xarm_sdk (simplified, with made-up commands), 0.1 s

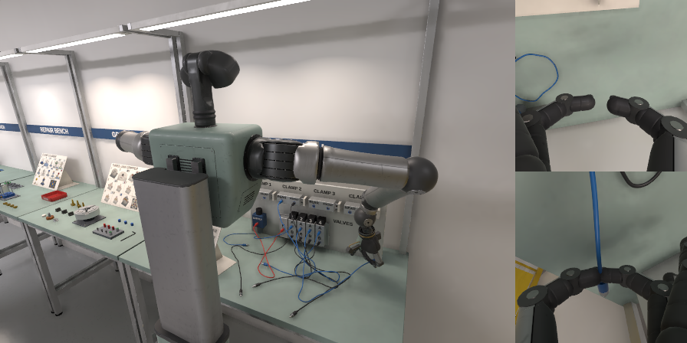R 459 -441 73, 22 -13 -97, 63 77 4, 0, tips 0 -8 128, 23 88 140, 0 4 130, -23 81 144. L 459 431 202, 7 -2 -100, 33 94 0, 11, tips 0 15 129, 23 -103 129, 0 -14 130, -23 -103 129. Base. Camera -587 -534 793, 83 47 -31, 48 -87 -5
right.set_servo_cartesian([458.6, -441.4, 73.2, 177.9, 14.7, 140.1])
right.set_gripper_position(0)
right.move_thumb(0.0, -8.3, 128.0)
right.move_index(23.0, 88.4, 140.2)
right.move_middle(0.0, 4.0, 129.7)
right.move_ring(-23.0, 81.4, 144.1)
left.set_servo_cartesian([459.4, 431.4, 201.9, 180.0, 4.0, 160.6])
left.set_gripper_position(76)
left.move_thumb(0.0, 15.2, 128.7)
left.move_index(23.0, -102.9, 128.9)
left.move_middle(0.0, -13.8, 130.5)
left.move_ring(-23.0, -102.9, 129.0)
base.move(0.0, 0.0, 0.0)

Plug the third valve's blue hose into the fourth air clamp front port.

right.set_servo_cartesian([463.6, -435.3, 98.8, 178.4, 14.4, 148.5])
right.move_thumb(0.0, -0.8, 123.5)
right.move_index(23.0, 84.3, 142.3)
right.move_middle(0.0, -7.1, 122.2)
right.move_ring(-23.0, 81.1, 144.3)
left.set_servo_cartesian([459.7, 431.2, 201.7, 180.0, 4.0, 160.6])
left.set_gripper_position(79)
left.move_thumb(0.0, 15.5, 128.8)
left.move_index(23.0, -103.0, 129.1)
left.move_middle(0.0, -14.3, 130.8)
left.move_ring(-23.0, -102.7, 128.9)
base.move(-0.1, 0.0, 0.0)
